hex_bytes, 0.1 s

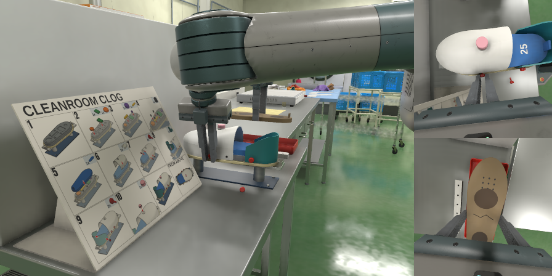R 209 213 1288, 0 100 0, 40 0 92, 93. L 10 260 874, 10 95 29, 95 0 -32, 12. Base. Camera 339, 0 23 97, 100 -1 0

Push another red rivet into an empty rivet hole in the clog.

8008008008008008005A78137FD813800800800FF0800800800
